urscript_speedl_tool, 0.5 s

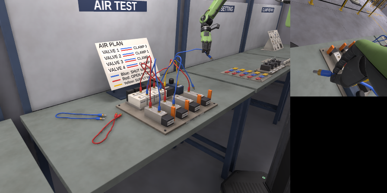R 405 247 1307, 1 100 3, -19 3 -98, 0, tips 20 39 125, 21 57 126, 6 32 89, -10 43 110. Base. Camera 1361, 0 39 92, 100 0 0

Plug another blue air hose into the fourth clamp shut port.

speedl(in_tool([0.012, 0.002, 0.033, -0.07, -0.38, -0.04]), a=5)
rq_move(255)
set_thumb([0.000, 0.000, 0.000])
set_index([0.000, 0.000, 0.000])
set_middle([0.000, 0.000, 0.000])
set_ring([0.000, 0.000, 0.000])
set_base([0.000, 0.000, 0.000])
